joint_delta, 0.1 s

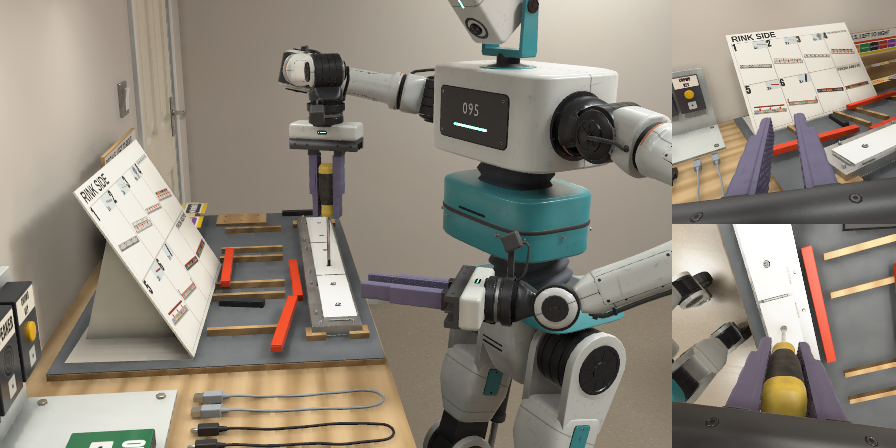R joints 103 38 -89 117 -76 94 33, 375 -129 150, 0 0 -100, 72 -70 0, 29. L joints -1 82 -34 119 -135 -27 16, 465 213 130, 69 -72 0, -72 -69 0, 24. Torso joints 400. Base. Camera 972 1128 531, -42 -86 -28, -90 44 -1

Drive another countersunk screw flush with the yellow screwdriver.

R520503472500506480763490 L501499500500499501502500 B500500500
